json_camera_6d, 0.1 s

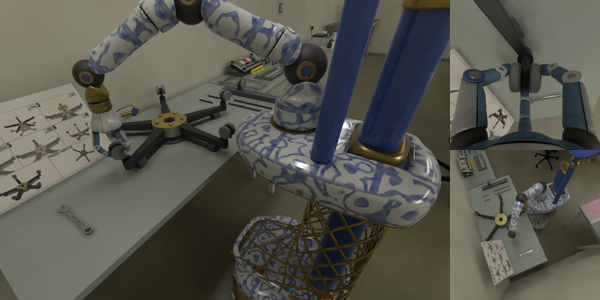R -356 4 739, 3 82 57, 16 56 -82, 39, tips 0 -31 145, 26 17 145, -18 10 143. Base. Camera 1296, -3 -83 -56
{"arm": {"position": [-0.356, 0.004, 0.739], "rotation": [0.987, -0.116, 0.110, 0.156, 0.557, -0.815], "gripper": 0.039, "thumb": [0.000, -0.031, 0.145], "index": [0.026, 0.017, 0.145], "middle": [-0.018, 0.010, 0.143]}, "base": [0.000, 0.000, 0.000]}

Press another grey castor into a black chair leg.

{"arm": {"position": [-0.353, 0.006, 0.737], "rotation": [0.953, -0.197, 0.229, 0.300, 0.534, -0.790], "gripper": 0.025, "thumb": [0.000, 0.006, 0.124], "index": [-0.017, -0.012, 0.110], "middle": [0.018, -0.010, 0.112]}, "base": [0.000, 0.000, 0.000]}
